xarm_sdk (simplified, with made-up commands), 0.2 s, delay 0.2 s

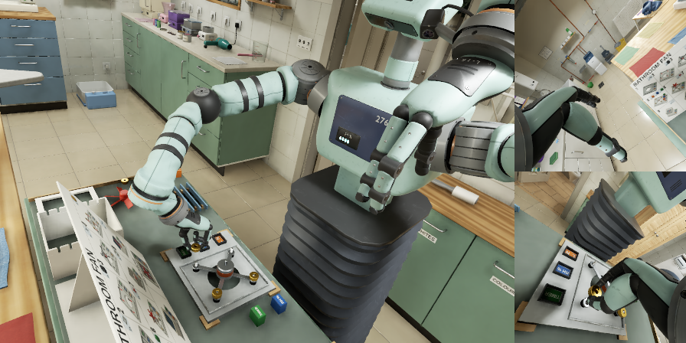R 458 -128 937, 0 0 -100, -89 46 0, 8, tips 13 25 104, 13 53 105, 6 38 53. L 511 268 1368, 0 0 -100, -100 0 0, 81, tips 13 10 103, 18 -89 104, 3 -90 105. Base. Camera 797 367 1512, -62 -60 -51, -75 65 14
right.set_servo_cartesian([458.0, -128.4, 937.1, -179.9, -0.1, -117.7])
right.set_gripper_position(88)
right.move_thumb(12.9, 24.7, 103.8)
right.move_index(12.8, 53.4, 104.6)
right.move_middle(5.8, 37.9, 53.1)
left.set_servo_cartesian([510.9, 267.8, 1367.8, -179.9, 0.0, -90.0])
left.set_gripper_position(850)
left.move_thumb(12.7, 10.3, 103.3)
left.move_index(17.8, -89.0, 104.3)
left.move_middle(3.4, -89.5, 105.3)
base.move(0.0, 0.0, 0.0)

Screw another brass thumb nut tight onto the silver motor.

right.set_servo_cartesian([461.5, -110.7, 923.1, -179.8, -0.5, -111.0])
right.set_gripper_position(0)
right.move_thumb(13.8, 34.8, 100.6)
right.move_index(14.9, 42.6, 101.6)
right.move_middle(5.8, 38.0, 53.0)
left.set_servo_cartesian([511.0, 268.3, 1368.1, -179.9, 0.0, -90.0])
